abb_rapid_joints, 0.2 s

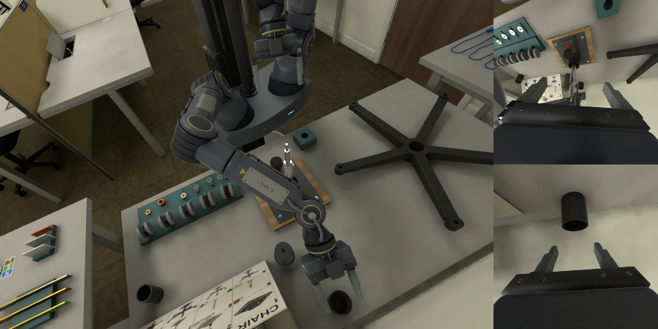R joints 24 63 34 69 -118 37 82, 762 -305 788, 76 -22 -61, 29 96 0, 71. L joints -67 7 -1 116 -31 51 47, 282 -69 1014, 43 -29 -85, 55 83 0, 110. Torso joints 405. Base. Camera 737 -421 1426, -56 22 -80, 57 80 -18
T_ROB_R: MoveAbsJ [24.5,62.8,34.4,69.5,-117.9,36.7,82.4], vmax, fine, tool0;
T_ROB_R: g_MoveTo 70.8;
T_ROB_L: MoveAbsJ [-66.7,7.3,-0.7,116.3,-31.5,50.6,46.9], vmax, fine, tool0;
T_ROB_L: g_MoveTo 109.7;
Set_torso [405.5];
Set_base [0.0,0.0,0.0];

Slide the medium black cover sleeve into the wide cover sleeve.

T_ROB_R: MoveAbsJ [24.4,63.6,34.2,68.5,-117.2,36.4,81.5], vmax, fine, tool0;
T_ROB_R: g_MoveTo 73.7;
T_ROB_L: g_MoveTo 109.5;
Set_base [0.1,0.0,0.0];
